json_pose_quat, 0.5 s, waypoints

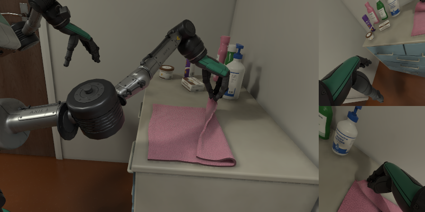R 742 -451 227, 9 -8 -99, 70 -71 13, 0, tips 14 40 125, 23 52 126, 5 49 127, -12 47 122, -28 49 109. L 513 -41 265, 0 0 -100, -100 0 0, 96, tips 15 12 123, 21 -106 124, 4 -106 125, -13 -107 122, -28 -104 102. Camera 125 -802 494, 66 62 -43, 71 -70 8
{"right": {"position": [0.742, -0.451, 0.227], "rotation": [0.057, 0.923, 0.379, 0.027], "gripper": 0.000, "thumb": [0.014, 0.040, 0.125], "index": [0.023, 0.052, 0.126], "middle": [0.005, 0.049, 0.127], "ring": [-0.012, 0.047, 0.122], "little": [-0.028, 0.049, 0.109]}, "left": {"position": [0.513, -0.041, 0.265], "rotation": [0.000, -0.707, 0.707, -0.001], "gripper": 0.096, "thumb": [0.015, 0.012, 0.123], "index": [0.021, -0.106, 0.124], "middle": [0.004, -0.106, 0.125], "ring": [-0.013, -0.107, 0.122], "little": [-0.028, -0.104, 0.102]}}

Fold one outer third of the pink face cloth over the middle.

{"right": {"position": [0.715, -0.415, 0.195], "rotation": [0.090, 0.943, 0.319, 0.032], "thumb": [0.020, 0.079, 0.103], "index": [0.018, 0.028, 0.115], "middle": [0.005, 0.036, 0.119], "little": [-0.028, 0.050, 0.109]}, "left": {"position": [0.514, -0.041, 0.264]}}
